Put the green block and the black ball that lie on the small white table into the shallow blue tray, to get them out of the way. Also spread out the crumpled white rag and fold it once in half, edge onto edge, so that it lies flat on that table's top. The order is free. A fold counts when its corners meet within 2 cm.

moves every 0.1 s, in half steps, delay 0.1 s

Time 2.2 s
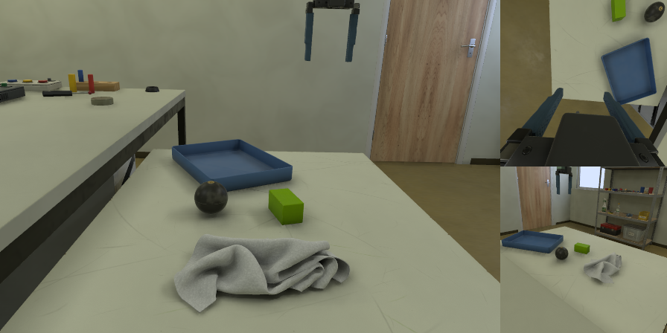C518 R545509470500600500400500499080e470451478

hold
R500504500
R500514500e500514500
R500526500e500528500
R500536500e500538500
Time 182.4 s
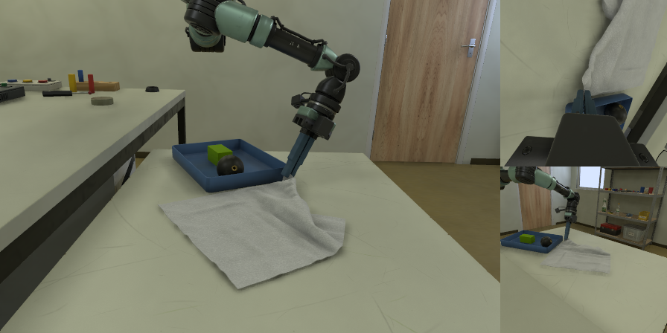C518 R524570442456587477423450460002e482487458

R502506504498500500500
R500500500
hold
hold
hold
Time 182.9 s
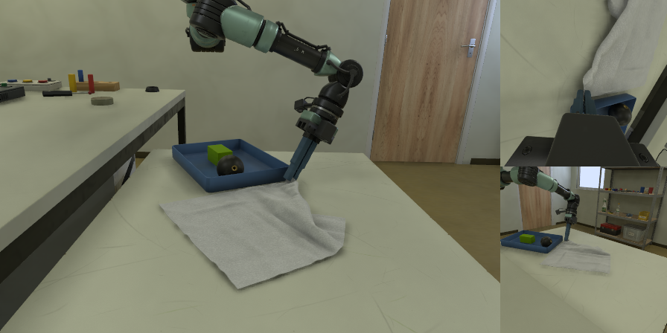C518 R524571442456587477423450460002e482487458

R485484494503496496500
R470466488507494489500
R462452485510492485500
R457446481512490484500
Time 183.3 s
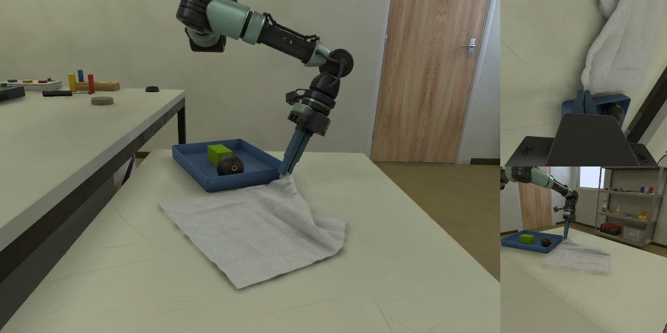C518 R519564440463591479421458455002e471482458

R453442478512494482500e407462516
R453440476513498478500e406468522
R453438476515498476500e409476528
R452442474517500476500
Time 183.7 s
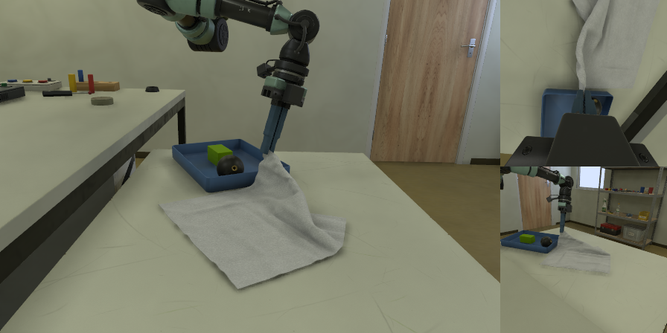C518 R510552435477596486418473449002e455477462

R452452470517500474500
R450464470516500472500
R446474471518500471500
R444482469518500471500
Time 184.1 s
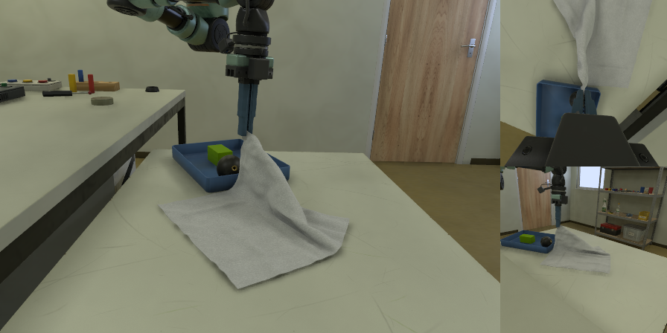C518 R497542428501600501415501447002e434479470

R444498469518500471500
R442510469517500474500e466536517
R444520471515500474500
R448524472515500476500
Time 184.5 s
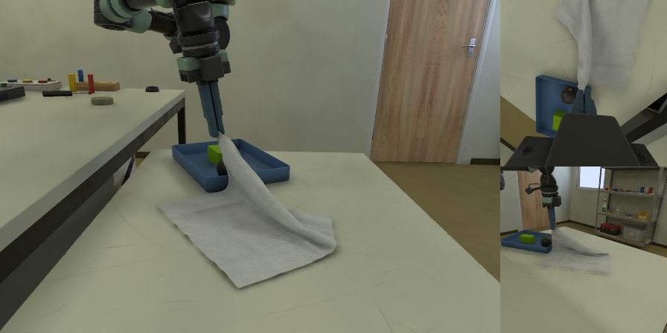C518 R486542422519597512417523449002e427485473

R457526479512500482500
R468522484509500489500
R483512492503500496500
R496504499
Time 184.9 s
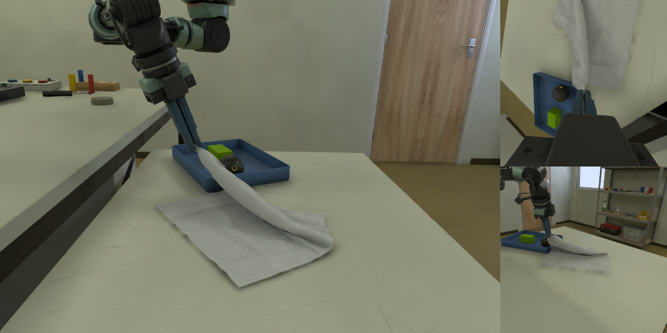C518 R477547418532593520421538451002e425493473

R500500500500500500500
hold
hold
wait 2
R487514496503500494500
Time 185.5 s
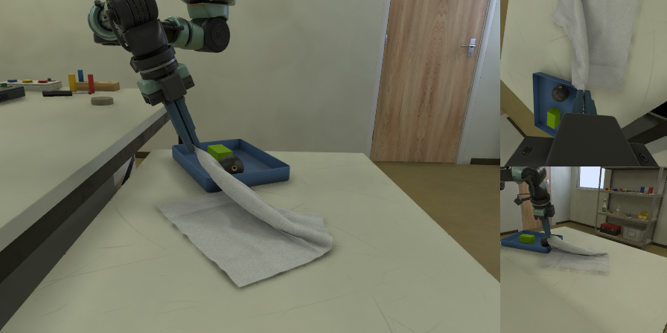C518 R477547418532593520421537451002e425494473

R475528491507500489500
R468536488508502487500
R470540488508502485500
R472542487508500485500
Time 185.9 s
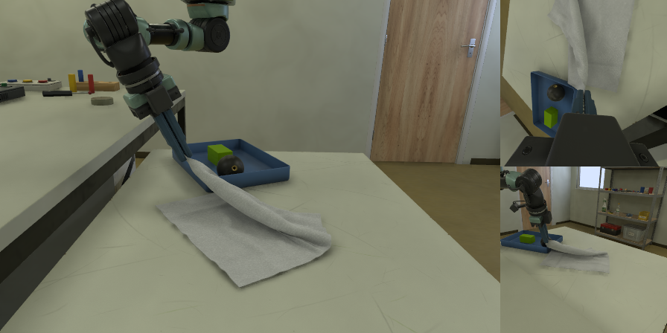C518 R472553416540589524424546454002e426500473

R474542489508500487500
R481538492507500489500e521514487
R485530494505500493500e521510489
R491514495501500496500
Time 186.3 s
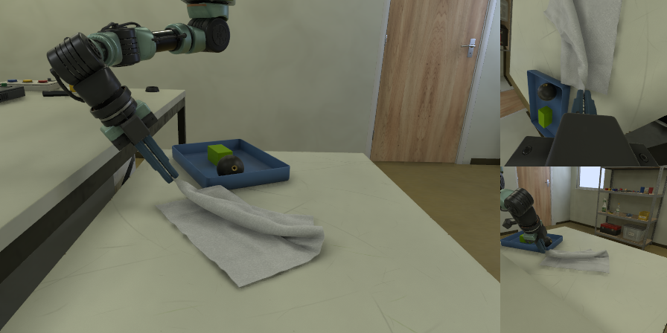C518 R467562414548583529430557457002e431505470

R498506500
hold
hold
hold
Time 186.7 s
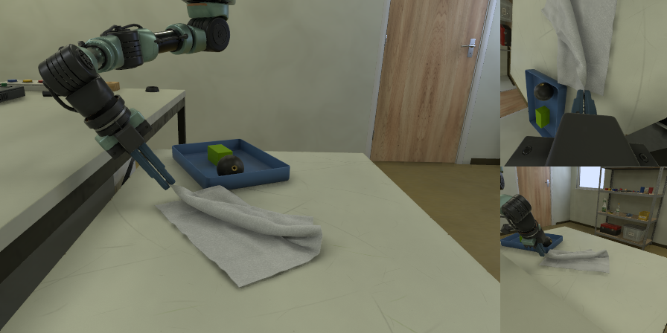C518 R466564414549582530430557457002e431506470

hold
R500498498
hold
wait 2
R494518499499500506500
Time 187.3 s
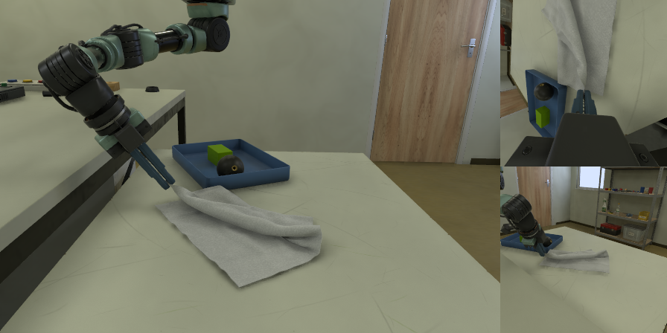C518 R466563413549582530430557457002e431506470

R488536500496500513500
R488534500492498513500
R490524497492500513500
R494512499495500509500
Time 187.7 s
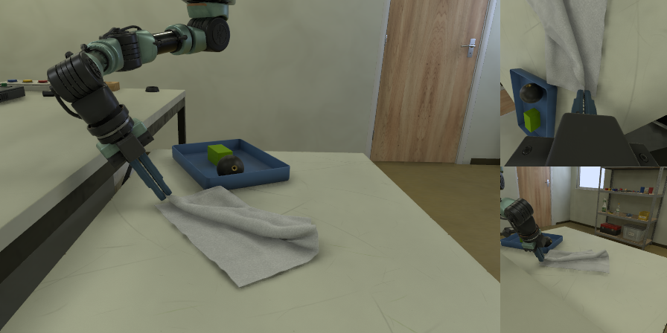C518 R463570413541588526425548454002e429507471

hold
R500500500
hold
R502500500500500500510
hold
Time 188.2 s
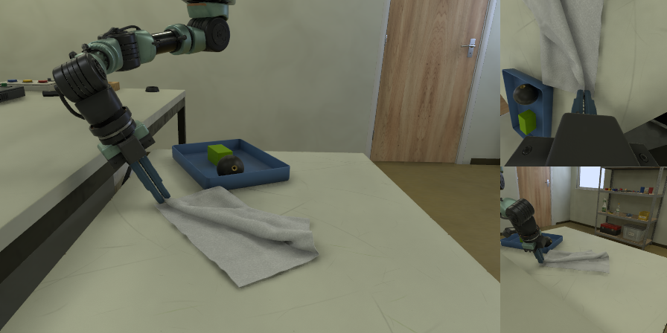C518 R463570413540588525425547454006e429507472

R500500500
hold
R500500500498500500510
R498502500495500507500
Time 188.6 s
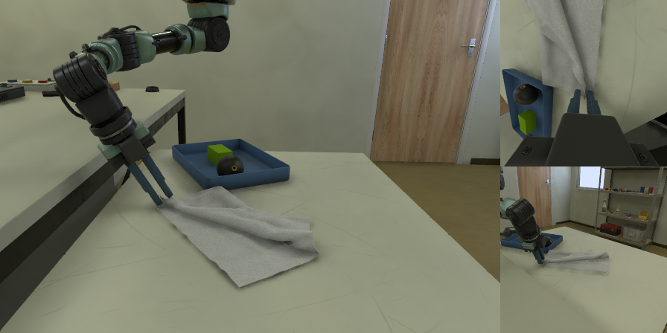C518 R463571413539588525425547453022e428507472

R498502498490500517500
R498502498485502524500
R498502498482502529506e476470515
R496504499480500531500
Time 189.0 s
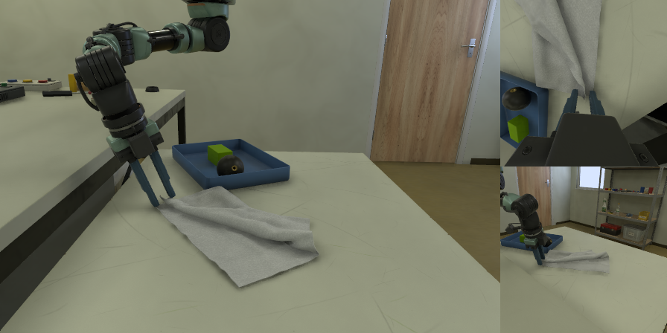C518 R463571413524596515418528450028e424503475

R496504499480500531500
R498504496482500531500
R495504495484500528500
R491504495486500520500
